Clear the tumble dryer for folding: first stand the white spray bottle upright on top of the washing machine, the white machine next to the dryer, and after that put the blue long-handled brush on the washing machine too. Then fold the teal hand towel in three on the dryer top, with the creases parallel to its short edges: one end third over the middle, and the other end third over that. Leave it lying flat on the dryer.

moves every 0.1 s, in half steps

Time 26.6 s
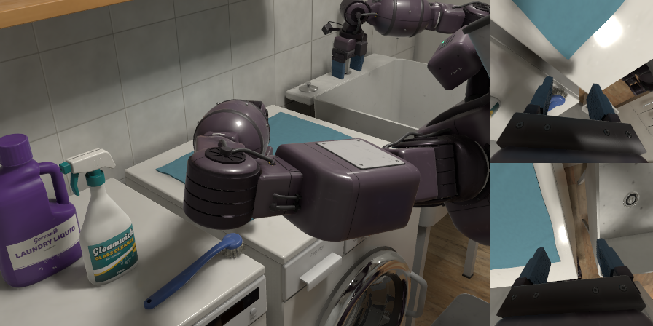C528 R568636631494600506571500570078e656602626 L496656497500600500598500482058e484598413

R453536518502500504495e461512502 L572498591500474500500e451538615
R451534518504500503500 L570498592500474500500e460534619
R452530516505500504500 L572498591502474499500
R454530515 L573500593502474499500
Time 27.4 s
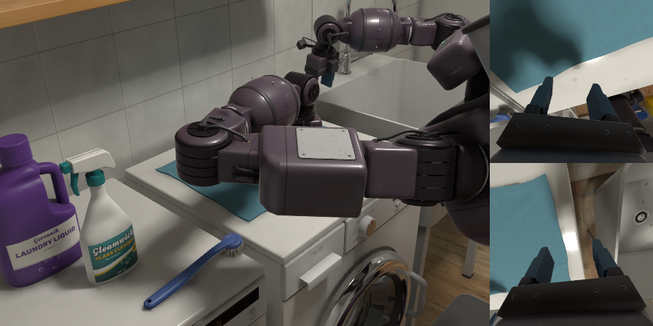C528 R549650638490599510571500570066e639609626 L526656535500600500598500519058e476611465

R452532516504500503500 L570512592500474500500
R451532518504500503500 L570514592500474500500
R452532516505500504495 L572514591503474501500
R454532515 L570514592503476501500e551510604
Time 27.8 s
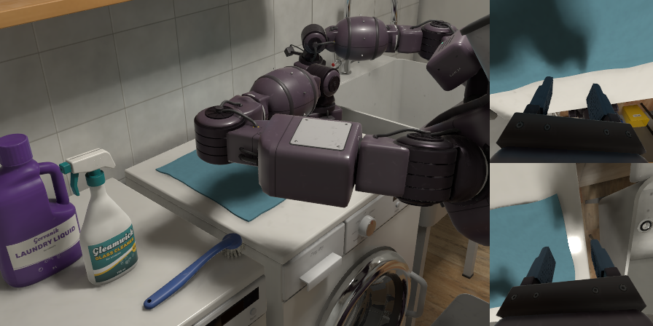C528 R539656642488599512571499570061e630614625 L540659554500600499593500536058e483614490

R454534515502500504500 L570516592502476499500e558508600
R455534517502500504500 L570514592502474499500e563508596
R460538514504500503497 L570516592502474499500e567512591
R469540509504500503500 L570514592502476499500
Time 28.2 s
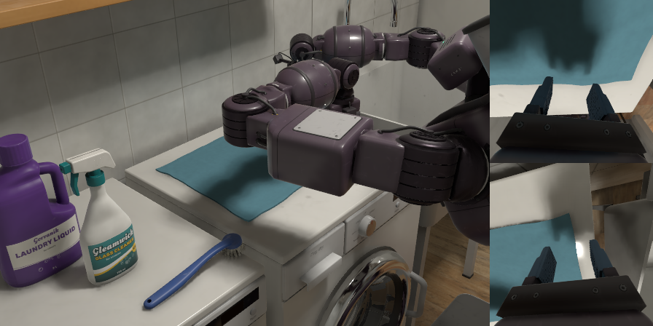C528 R530664645487598514572500570058e621617622 L555662573500600500585500553058e496616510

R479538507 L569516590502476499500
R488534504 L569516590501474502500
R494532501 L563522587501476502500
R499526503 L546538564502482499500
